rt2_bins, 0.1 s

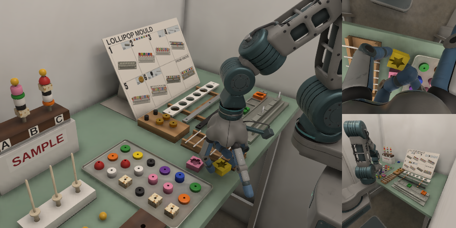R 400 164 899, 0 0 -100, 50 87 0, 41, tips 0 -32 158, 129 0 133, 0 28 160, 23 0 99. Base. Camera 125 749 1434, 53 -67 -52, -77 -64 4

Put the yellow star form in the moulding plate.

0 128 128 128 128 128 128 215 128 128 128 128 128 128 128 128 128 128 128 128 128 128 128
